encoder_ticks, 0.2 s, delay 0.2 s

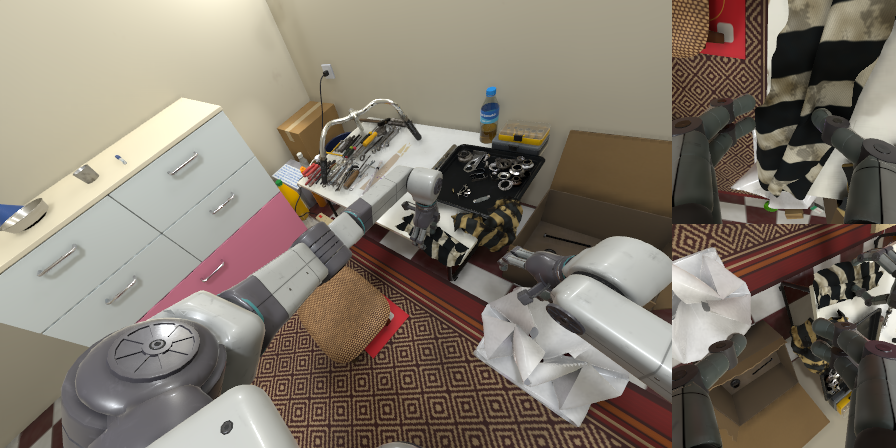R joints 79 14 -81 92 48 -59 2, 657 135 516, 19 47 -86, 21 84 50, 61, tips 0 -44 146, 12 34 147, -12 34 147. L joints 70 30 -30 37 -141 80 -6, 721 428 381, -10 4 -99, 99 2 -10, 52, tips 0 35 146, 12 -34 146, -12 -35 146. Torso joints 29. Camera 312 69 1136, 27 65 -71, 67 -66 -35
2949,2211,1121,3098,2595,1376,2069,61,0,-44,146,12,34,147,-12,34,147,2848,2385,1709,2472,445,2959,1976,52,0,35,146,12,-34,146,-12,-35,146,29

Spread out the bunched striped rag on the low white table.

2811,2177,1132,3008,2414,1594,2146,43,0,-31,144,12,24,145,-12,24,145,2821,2384,1718,2512,457,2973,2081,55,0,37,146,12,-34,146,-12,-35,146,29
